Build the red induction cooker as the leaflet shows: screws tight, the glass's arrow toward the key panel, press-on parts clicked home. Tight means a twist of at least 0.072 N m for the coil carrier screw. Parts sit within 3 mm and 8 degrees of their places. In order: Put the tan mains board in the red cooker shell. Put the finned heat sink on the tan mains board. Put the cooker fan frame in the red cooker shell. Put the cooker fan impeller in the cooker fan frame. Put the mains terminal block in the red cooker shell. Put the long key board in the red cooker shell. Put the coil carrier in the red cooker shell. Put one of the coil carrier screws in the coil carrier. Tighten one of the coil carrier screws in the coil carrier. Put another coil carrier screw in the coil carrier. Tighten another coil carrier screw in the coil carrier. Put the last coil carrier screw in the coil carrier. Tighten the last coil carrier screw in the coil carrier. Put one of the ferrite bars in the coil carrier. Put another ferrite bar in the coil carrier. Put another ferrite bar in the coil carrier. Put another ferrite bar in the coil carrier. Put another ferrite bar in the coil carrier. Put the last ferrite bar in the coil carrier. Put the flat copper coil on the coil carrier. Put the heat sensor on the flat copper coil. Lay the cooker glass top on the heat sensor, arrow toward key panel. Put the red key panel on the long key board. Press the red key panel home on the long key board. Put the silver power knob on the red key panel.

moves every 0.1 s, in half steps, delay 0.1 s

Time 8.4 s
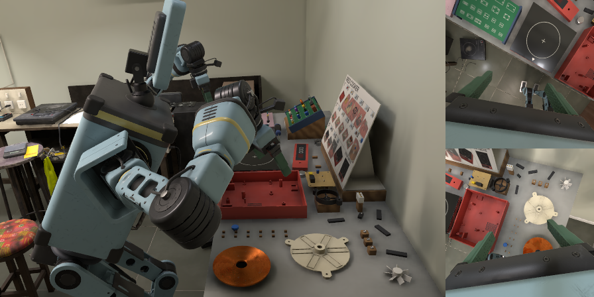C523 R521606462539590518539502408110e475587387 L479606611522597504519500402110e421587661

R462500473494520520500
R467500476493518518500
R472500479492514514500
R476500482494510511500
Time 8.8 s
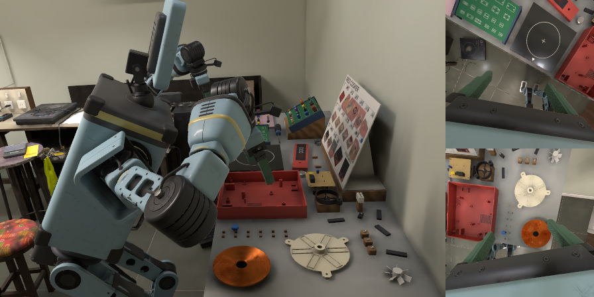C523 R513606457527596509525502403110e474586386 L479606611522597504519500402110e422587661

R481500485496508509500
R488500490497506507500
R493500495498504502500
R498500498
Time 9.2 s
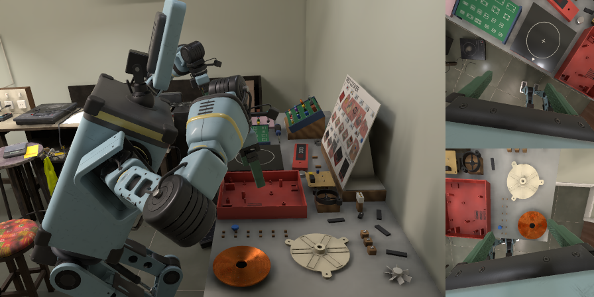C523 R510606454522597504519500402110e473586386 L479606611522597504519500402110e422587661

hold
hold
B503502496
B513506486
B527513471
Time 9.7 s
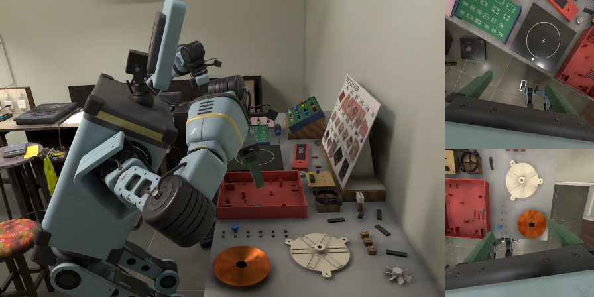C523 R509606453523597504518500402110e473586386 L480606610522597504518500402110e426587662

B541518458
B549522449
B552523446
B550522448
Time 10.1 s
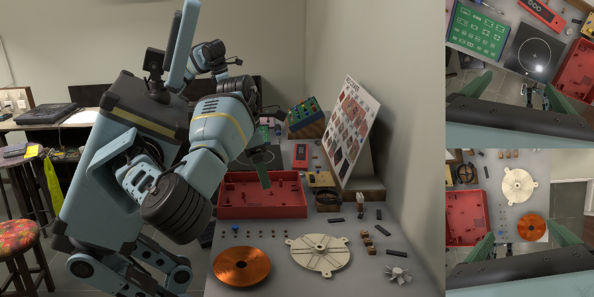C523 R517606451523597501505500400110e472586389 L509606611522597501505500400110e464587669

B543518455
B531514467
B517508482
hold
